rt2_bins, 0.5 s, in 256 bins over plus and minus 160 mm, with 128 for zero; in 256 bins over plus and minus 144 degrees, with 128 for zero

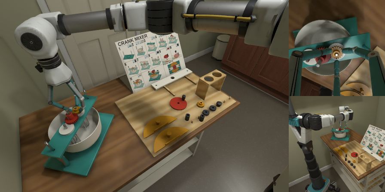R 665 -95 170, 0 0 -100, -46 -89 0, 31, tips 0 -22 199, 19 11 199, -19 11 199. Base. Camera 216 132 616, 35 -62 -70, -89 -45 -5

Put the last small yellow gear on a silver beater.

0 103 107 159 128 128 123 208 128 127 128 128 128 128 127 129 129 128 128 128
